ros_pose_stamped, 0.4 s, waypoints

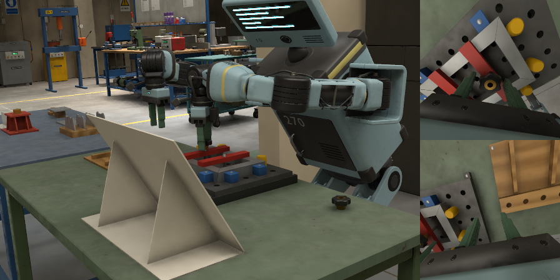R 538 -270 146, 0 0 -100, 1 -100 0, 46. L 497 -45 105, 0 0 -100, -76 -64 0, 60. Base. Camera 1335 1242 465, -54 -81 -22, -83 56 -5
right_pose: {position: {x: 0.5379, y: -0.2698, z: 0.1456}, orientation: {x: -1.000, y: -0.004, z: 0.000, w: 0.000}}
right_gripper: {position: 0.0459}
left_pose: {position: {x: 0.4969, y: -0.0453, z: 0.1052}, orientation: {x: 0.907, y: -0.421, z: -0.002, w: 0.002}}
left_gripper: {position: 0.0604}
base: {forward: 0.0000, left: 0.0000, turn_left: 0.000}

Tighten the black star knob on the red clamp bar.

right_pose: {position: {x: 0.5378, y: -0.2699, z: 0.1451}, orientation: {x: -1.000, y: -0.004, z: 0.000, w: 0.000}}
left_pose: {position: {x: 0.4969, y: -0.0449, z: 0.1053}, orientation: {x: 1.000, y: -0.008, z: 0.000, w: 0.002}}
base: {forward: 0.0001, left: 0.0000, turn_left: 0.000}
